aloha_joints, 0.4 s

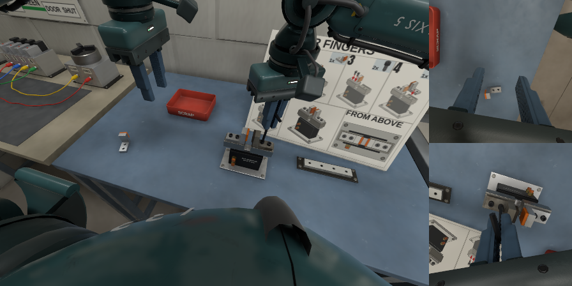R joints 101 18 -83 100 -78 98 -125, 395 -11 1030, 0 0 -100, -49 87 0, 5. L joints 117 57 -90 116 -66 104 -28, 367 231 1085, 0 0 -100, -100 0 0, 42. Torso joints 356. Base. Head 17 50. Camera 103 22 1280, 62 19 -76, 29 -96 0
[2.040, 0.995, -1.568, 2.030, -1.156, 1.809, -0.488, 0.38, 1.765, 0.306, -1.452, 1.748, -1.353, 1.713, -2.188, 0.04, 0.356, 0.000, 0.000, 0.000, 0.297, 0.870]

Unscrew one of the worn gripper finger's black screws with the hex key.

[2.040, 0.995, -1.568, 2.030, -1.156, 1.809, -0.488, 0.38, 1.817, 0.305, -1.509, 1.741, -1.311, 1.664, -1.245, 0.00, 0.356, 0.000, 0.000, 0.000, 0.296, 0.870]
